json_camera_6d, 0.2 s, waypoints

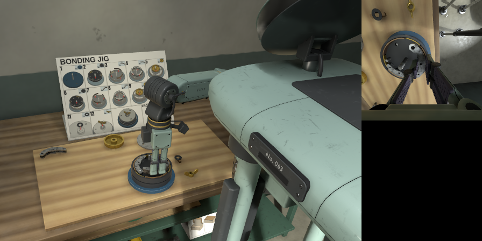R -72 134 977, -9 85 52, 30 52 -80, 16. Base. Camera 726, 8 -85 -52
{"arm": {"position": [-0.072, 0.134, 0.977], "rotation": [0.949, -0.088, 0.303, 0.303, 0.518, -0.800], "gripper": 0.016}, "base": [0.000, 0.000, 0.000]}

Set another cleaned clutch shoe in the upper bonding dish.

{"arm": {"position": [-0.074, 0.136, 0.978], "rotation": [0.950, -0.096, 0.297, 0.303, 0.519, -0.800], "gripper": 0.000}, "base": [0.000, 0.000, 0.000]}
